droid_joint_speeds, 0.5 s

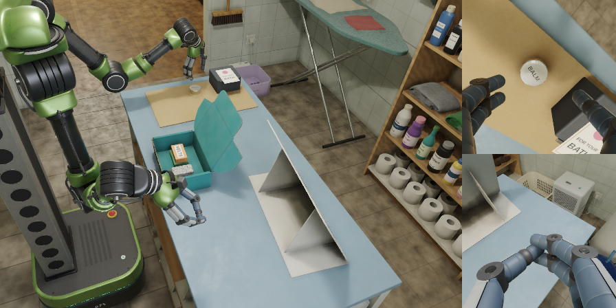R joints 73 11 133 61 -106 83, 356 -617 244, 54 -54 -64, -71 -71 0, 0, tips 0 -2 144, 12 -2 143, -12 -2 143. L joints 0 28 96 -20 -88 -153, 656 256 108, 0 0 -100, 84 54 0, 81, tips 0 50 145, 12 -48 146, -12 -49 146. Torso joints 569. Base. Camera 162 -1158 1025, 32 65 -69, 92 -40 6

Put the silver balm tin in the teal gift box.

[0.00, 0.00, 0.00, 0.00, 0.00, 0.00, 1.00, 0.000, 0.000, 0.000, 0.000, 0.000, 0.000, 0.000, 0.000, 0.000, -0.02, -0.12, -0.10, -0.02, 0.20, 0.11, 0.38, 0.000, -0.008, 0.000, 0.000, 0.007, 0.000, 0.000, 0.007, 0.000, 0.000, 0.000, 0.000, 0.000]
